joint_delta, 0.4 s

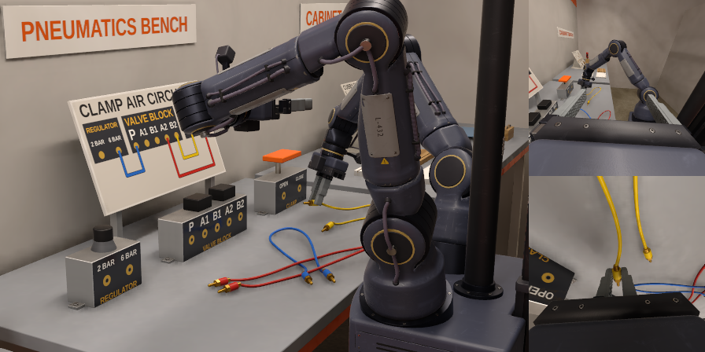R joints 14 38 -32 81 30 59 -112, 501 -429 65, 20 32 -93, -84 54 0, 15. L joints 9 2 -4 109 60 100 68, 327 119 400, -15 -99 -7, -99 15 5, 110. Torso joints 527. Base. Camera -310 1336 587, 47 -85 -23, -88 -48 0

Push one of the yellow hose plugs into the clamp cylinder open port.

R481487454508548461623485 L500500500500500500499500 B500500500
